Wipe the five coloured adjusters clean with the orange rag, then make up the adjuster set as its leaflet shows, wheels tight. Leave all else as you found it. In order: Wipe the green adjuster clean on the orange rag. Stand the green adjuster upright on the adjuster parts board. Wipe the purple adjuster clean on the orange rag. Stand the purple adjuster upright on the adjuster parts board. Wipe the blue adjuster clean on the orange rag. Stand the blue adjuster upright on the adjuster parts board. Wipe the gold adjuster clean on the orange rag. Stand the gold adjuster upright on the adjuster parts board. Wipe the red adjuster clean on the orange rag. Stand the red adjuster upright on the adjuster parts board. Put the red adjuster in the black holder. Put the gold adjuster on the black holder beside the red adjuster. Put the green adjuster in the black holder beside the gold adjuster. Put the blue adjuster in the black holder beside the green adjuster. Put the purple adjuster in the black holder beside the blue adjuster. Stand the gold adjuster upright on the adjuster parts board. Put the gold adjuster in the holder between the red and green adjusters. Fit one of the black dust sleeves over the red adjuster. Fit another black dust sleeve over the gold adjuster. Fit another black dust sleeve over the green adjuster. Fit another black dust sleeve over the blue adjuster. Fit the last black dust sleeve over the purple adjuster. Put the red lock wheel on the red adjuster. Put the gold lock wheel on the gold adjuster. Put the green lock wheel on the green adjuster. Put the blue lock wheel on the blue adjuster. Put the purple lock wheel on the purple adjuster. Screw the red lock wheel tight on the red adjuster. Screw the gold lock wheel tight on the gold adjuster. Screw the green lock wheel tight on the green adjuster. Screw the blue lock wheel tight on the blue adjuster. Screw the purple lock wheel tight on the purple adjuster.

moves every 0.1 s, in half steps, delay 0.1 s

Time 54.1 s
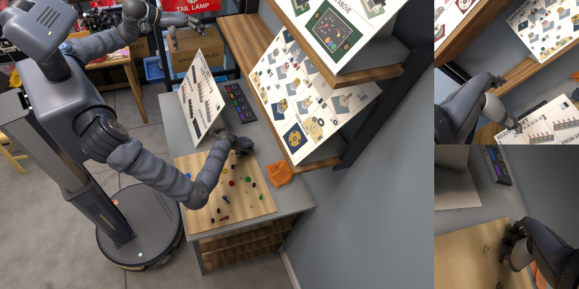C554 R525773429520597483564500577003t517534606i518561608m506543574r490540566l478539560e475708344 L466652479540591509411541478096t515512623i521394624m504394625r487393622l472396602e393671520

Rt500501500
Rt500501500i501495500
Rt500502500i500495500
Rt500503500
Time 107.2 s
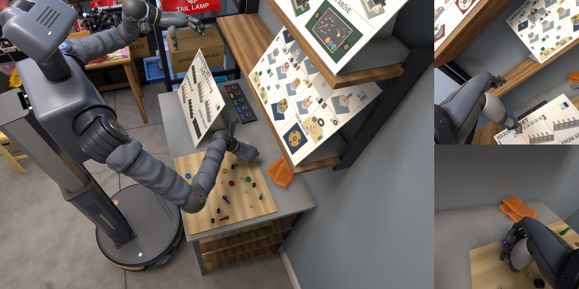C554 R531764426524583551591500458000t518536606i519554608m506544565r490542558l479541553e469711336 L466652479540591509411541478096t515512623i521394624m504394625r487393622l472396602e393671520

R498502502549498477500
R498502500529500486500
R500502500514500493500
R500502500504500498500t500503499
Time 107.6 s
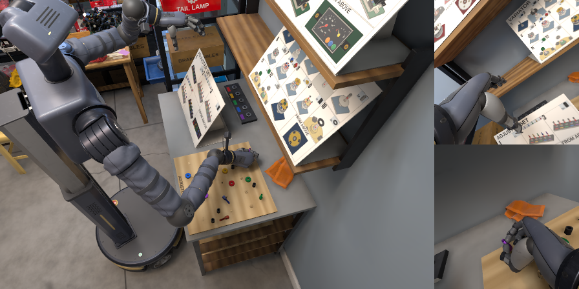C554 R531763427533559573591500459000t518536606i519553608m506544565r490542558l478541552e462715331 L466652479540591509411541478096t515512623i521394624m504394625r487393622l472396602e393671520

Rt500502499i500497498m500500501r500499501l501499501
R500500500m500500502l501499502
R500504500i500497499r500499502
R500512498m500500502e502500502
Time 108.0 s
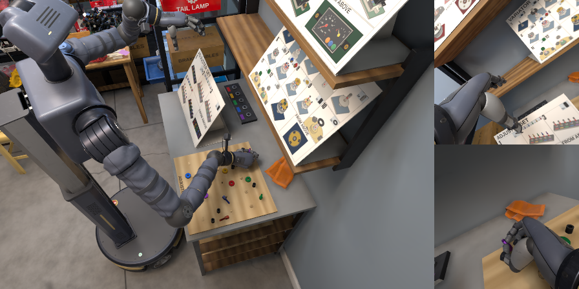C554 R532764427533559574591500459000t518535606i519553608m506544566r490541559l479540554e462715332 L466652479540591509411541478096t515512623i521394624m504394625r487393622l472396602e393671520

R498518496e500502502
R500516498
R498514498
R498510496
